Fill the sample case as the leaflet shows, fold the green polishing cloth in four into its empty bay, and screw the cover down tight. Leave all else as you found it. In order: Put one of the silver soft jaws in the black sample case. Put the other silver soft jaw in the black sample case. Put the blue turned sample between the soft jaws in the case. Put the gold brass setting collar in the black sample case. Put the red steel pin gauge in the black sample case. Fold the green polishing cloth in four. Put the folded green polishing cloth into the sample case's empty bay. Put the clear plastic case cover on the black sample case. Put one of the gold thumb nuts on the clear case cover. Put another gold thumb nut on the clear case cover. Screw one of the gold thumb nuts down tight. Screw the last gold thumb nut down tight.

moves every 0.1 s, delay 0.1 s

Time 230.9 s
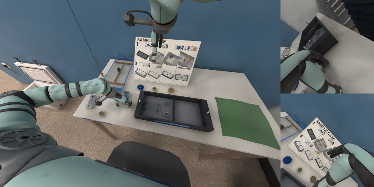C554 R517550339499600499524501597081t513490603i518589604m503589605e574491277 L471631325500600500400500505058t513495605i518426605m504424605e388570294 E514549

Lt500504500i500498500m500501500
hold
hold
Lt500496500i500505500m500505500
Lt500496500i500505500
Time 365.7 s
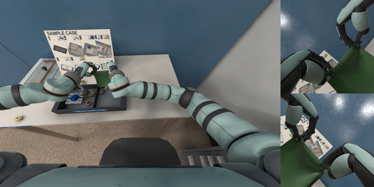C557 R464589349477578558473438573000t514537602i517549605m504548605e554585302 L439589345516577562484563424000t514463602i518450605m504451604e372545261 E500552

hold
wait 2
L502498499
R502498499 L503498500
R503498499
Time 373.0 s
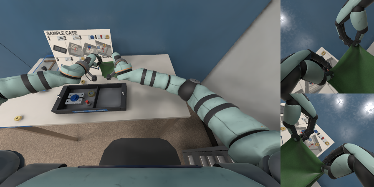C557 R465593373477578558473438573000t514537602i517549605m504548605e553577306 L440594368515577562484563424000t514463602i518450605m504451604e378552274 E500552

R501512499 L501511499
R501508499 L501509498
R501504499e499499501 L501504498
hold
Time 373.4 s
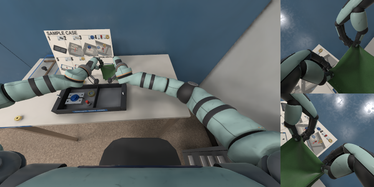C557 R465599373477578558473438573000t514537602i517549605m504548605e552579305 L440599368515577562484563424000t514463602i518450605m504451604e379557275 E500552

hold
hold
L501498499
hold
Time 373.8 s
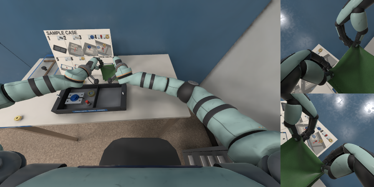C557 R465599373477578558473438573000t514537602i517549605m504548605e552579305 L440599368514577562484563424000t514463602i518450605m504451604e379557275 E500552

hold
hold
hold
hold
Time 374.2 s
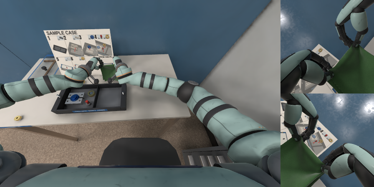C557 R465599373477578558473438573000t514537602i517549605m504548605e552579305 L440599368514577562484563424000t514463602i518450605m504451604e379557275 E500552

hold
hold
R501499494 L501501495
R501501489 L501503490
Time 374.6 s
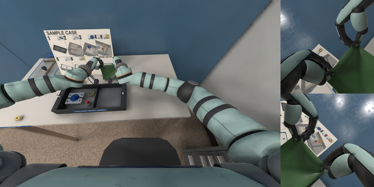C557 R465599373477578558473438573000t514537602i517549605m504548605e552579305 L440599368514577562484563424000t514463602i518450605m504451604e379557275 E500552

R501502486 L501503487
R502503485 L502503485
R502503486 L501502485e497498495
R502504486 L500502486
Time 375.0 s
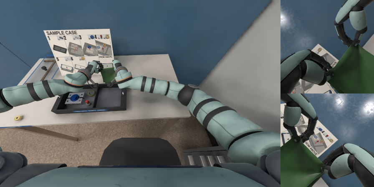C557 R465600367477578558473437573000t514537602i517549605m504548605e554582304 L440601363515577562484563424000t514463602i518450605m504451604e378558272 E500552

R501504486 L501502486
R501504486 L502503486
R501503485e502505497 L502503486
R502503485e502504497 L502503486
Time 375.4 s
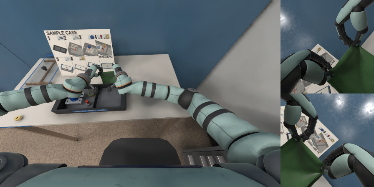C557 R465603361477578558473438573000t514537602i517549605m504548605e555586302 L440603357514577562484563424000t514463602i518450605m504451604e376558269 E500552

R502504486499500500500 L501504486499500500500
R502505486 L502504486
R502506486499500500500 L502505486498500500500
R502506486498500500500 L502505487
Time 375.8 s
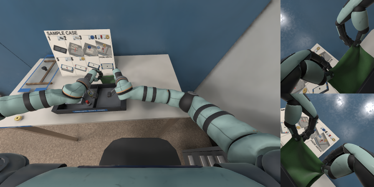C557 R465606355477579557473438574000t514537602i517549605m504548605e556589300 L441606351515578561484563424000t514463602i518450605m504451604e375559266 E500552

R502506486498500500500 L501506487498501500500
R501504487498500500500 L501505487498501500500
R501505487 L502505486498500500500
R502505487498500500500e501505497 L503505486
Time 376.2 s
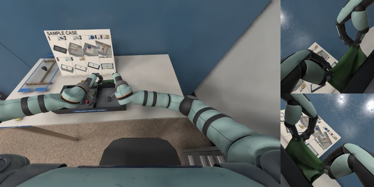C557 R466609350477580555473441576000t514537602i517549605m504548605e556593297 L441609345515580558484560422000t514463602i518450605m504451604e374559263 E500552

R502504486e501504498 L503504487499500500500
R501504486498500500500 L502503487498500500500
R501503487497500500500 L501503486497500500500
R502503487497500499500 L500504487497500500500
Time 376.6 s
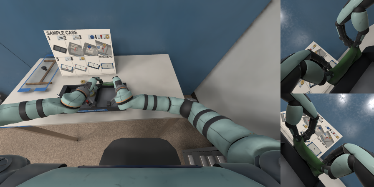C557 R466611344477582552473443578000t514537602i517549605m504548605e557595295 L441611340515581556484558420000t514463602i518450605m504451604e373560261 E500552

R502504487496500499500 L501505487496500500500
R502504488496500500500 L501505487495500500500
R502504487496500500500 L502504487495500500500e499495499
R501504487496500500500 L502504487496500500500e499495499
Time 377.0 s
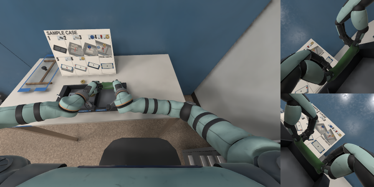C557 R467614338477585547472448581000t514537602i517549605m504548605e557599293 L442614334515585551484553417000t514463602i518450605m504451604e372559259 E500552

R501504488496500500500 L501504488496500500500
R502504489496500500500 L501503489496500500500
R502502493 L501502493
R502500497499500500500
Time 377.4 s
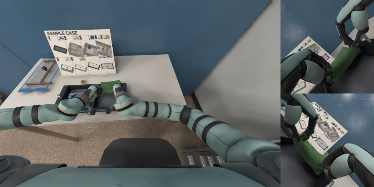C557 R467617334477588542472453584000t514537602i517549605m504548605e557601290 L442616329515587546484548414000t514463602i518450605m504451604e372558259 E500552

hold
R501498500
hold
hold
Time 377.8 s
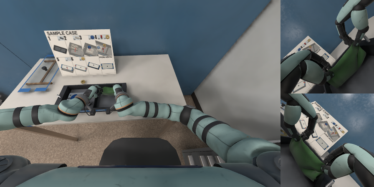C557 R467617334478588542472453584000t514537602i517549605m504548605e557602290 L442617329515588546484548414000t514463602i518450605m504451604e372558258 E500552

R500500496499500500500 L500499496499500500500
R499502493498500500500 L500500494498500500500
R499502491498500500500 L500502493498500500500
R500501491498501500500 L500502493498500499500
R499501492498501500500e497502499 L500502492497500499500
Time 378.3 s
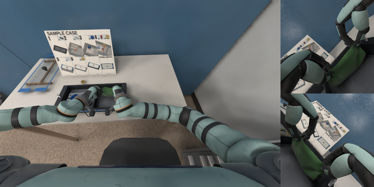C557 R466618331478589540472455585000t514537602i517549605m504548605e556603288 L441618327516589544485546412000t514463602i518450605m504451604e371557258 E500552

R499502492498500500500 L500502492497500500500
R499503492497500500500 L501501492498500500500
R499503492497500500500 L501501492498500500500
R500502493497500500500 L501502492497500500500
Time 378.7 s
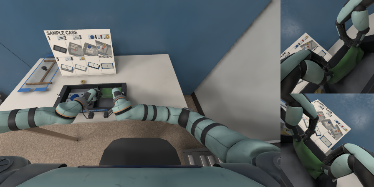C557 R466620328478591536473459587000t514537602i517549605m504548605e555604287 L441619324516590540485542411000t514463602i518450605m504451604e371556256 E500552

R500502493497500500500 L501503492496500500500
R500503493497500499500 L501503493496500500500
R500504493496500499500 L500503493496500500500
R500503493496500500500 L500503493496500500500
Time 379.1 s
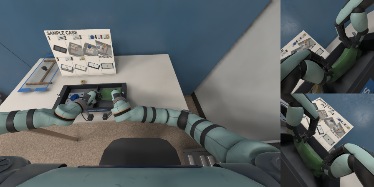C557 R465622325479592532472463589000t514537602i517549605m504548605e554605285 L441621321517592535485538409000t514463602i518450605m504451604e371556256 E500552

R501503493496500500500 L501503494496500500500
R502503493496500500500 L501503494497500500500
R502503494497500500500 L501502495497500500500
R501501496 L501501496
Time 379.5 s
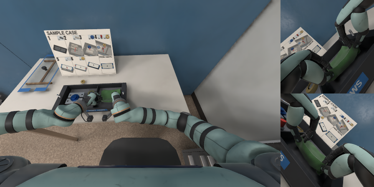C557 R465624322479594526472469591000t514537602i517549605m504548605e553607283 L441623318517594530485533407000t514463602i518450605m504451604e370555256 E500552

hold
hold
hold
hold
R501498496 L501497496
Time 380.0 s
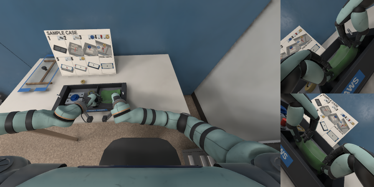C557 R465624321479595525472470591000t514537602i517549605m504548605e553607282 L441623317517594528485531406000t514463602i518450605m504451604e370555256 E500552

R501498492 L501495492
R501498490499499500500 L500495490
R501497491e501500499 L500496491
R501498495e501499501 L501497495500501500500
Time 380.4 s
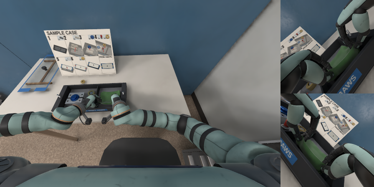C557 R465624318479595524471471591000t514537602i517549605m504548605e553608281 L441622315517594528485531406000t514463602i518450605m504451604e370554254 E500552

R501499498 L501498498
hold
hold
R501498500t501511495i500490496 L501498500t500489495i499511496m500504499
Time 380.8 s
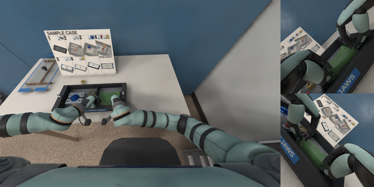C557 R465624317479595524471471591000t514537602i517549605m504548605e553608281 L441622314517594528485531406000t514463602i518450605m504451604e370553253 E500552

R501497501t500503499i500495498m500499499 L501497501t499497499i499506498m500501500
R501496502t499492502i500502500m500505500 L502497502t499509502i500498500m500496501
R500496502t499490503i500503501m500504501 L502497502t499510502
R500497502t499483502i500510501m500510501 L501497502t499516502i500490501m500490501
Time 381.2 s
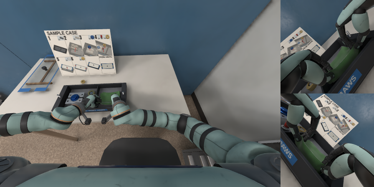C557 R465624318479595524471471591003t514534603i517549604m504550605e553608282 L441622315517594528485531406004t514467603i518450605m504450605e370553254 E500552

R500497501t499488501 Lt499512501i500492501m500493500
R500497500t500493500m500505500 L501498500t500507500
Rt500498500i500502500 Lt500502500
hold
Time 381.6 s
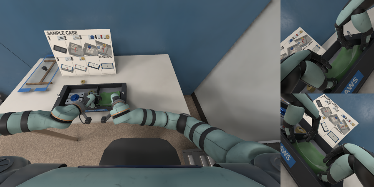C557 R465623319479595524471471591025t513521605i517558605m504558605e553607282 L441621316517594528485531406025t513480605i518442606m504442605e370553254 E500552

hold
R503490497501500501500 L500490497501499500500
R505482496 L500483496
R504482496 L502484497500500500500e497505485
R501485497 L506485499500501500500e497534470
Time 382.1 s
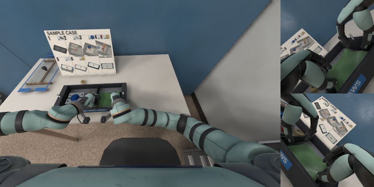C557 R466618318478594525472470591025t513521605i517558605m504558605e553608282 L441617315517594529485532406025t513480605i518442606m504442605e369551253 E500552

R500486498 L503485499e503561455
R500485499 L497487499e515579446
R500483500 L494492499501499501500e518562460
R501486501 L497497499e511528483
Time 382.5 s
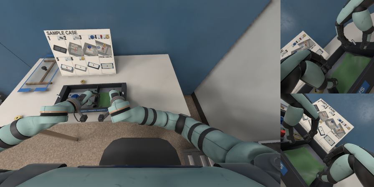C557 R466612318478594525472470591025t513521605i517558605m504558605e550608282 L441612315518594528485531406025t513479605i518442606m504442605e372574236 E500552

L501499500
L502499500500499500500
R501499499
L501498499
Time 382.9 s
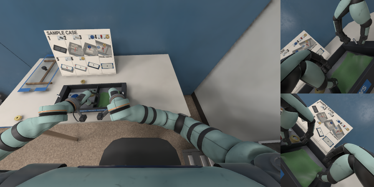C557 R466610318478594525472470591025t513521605i517558605m504558605e549607282 L440612315517594528485531406025t513479605i518442606m504442605e374581231 E500552

Rm500501500
R505494500499500500500 L500497501
R512488502496498500500e504498503 L500495503499499501500
R518483504494497499500t500499500i500501500m500501500e506497504 L499492504497499501500t500501500i500499500m500499500
